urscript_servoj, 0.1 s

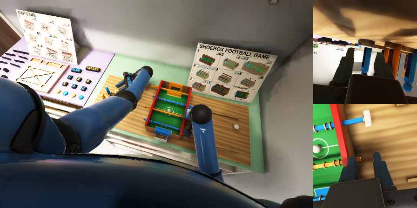R joints -27 -5 126 -10 -101 25, 429 -81 112, 37 -1 -93, -2 -100 0, 30. L joints 2 38 33 -53 -103 -60, 525 401 41, -43 76 -48, -87 -49 1, 37. Torso joints 687. Base. Camera 93 18 794, 46 13 -88, 28 -96 0
servoj([-0.4725, -0.0818, 2.1966, -0.1806, -1.7688, 0.4278]) # right
rq_move(174) # right
servoj([0.0283, 0.6637, 0.5777, -0.9197, -1.8004, -1.0423]) # left
rq_move(155) # left
set_torso([0.687])
set_base([0.000, 0.000, 0.0000])

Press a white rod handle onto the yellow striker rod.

servoj([-0.4715, -0.0815, 2.1952, -0.1800, -1.7677, 0.4272]) # right
rq_move(255) # right
servoj([0.0427, 0.6681, 0.5300, -0.9178, -1.7631, -1.0147]) # left
set_base([0.000, 0.000, 0.0002])
